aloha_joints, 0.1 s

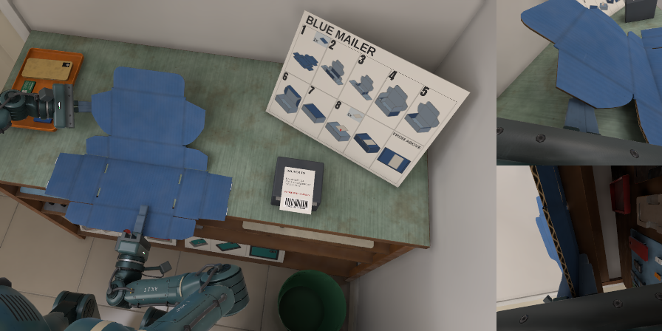R joints 42 26 -118 97 -56 -97 31, 402 -91 2, 100 5 0, 0 0 -100, 3. L joints 55 25 -66 48 -42 45 -120, 641 82 70, 36 -87 -34, -88 -19 -44, 0. Torso joints 416. Base. Camera 156 -402 984, 40 7 -92, 19 -98 1
[0.956, 0.437, -1.150, 0.835, -0.728, 0.786, -2.096, 0.00, 0.726, 0.449, -2.061, 1.693, -0.969, -1.699, 0.542, 0.02, 0.416, 0.000, 0.000, 0.000]

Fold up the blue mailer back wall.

[0.954, 0.456, -1.155, 0.872, -0.731, 0.771, -2.080, 0.00, 0.726, 0.449, -2.062, 1.692, -0.971, -1.698, 0.541, 0.00, 0.416, 0.000, 0.000, 0.000]
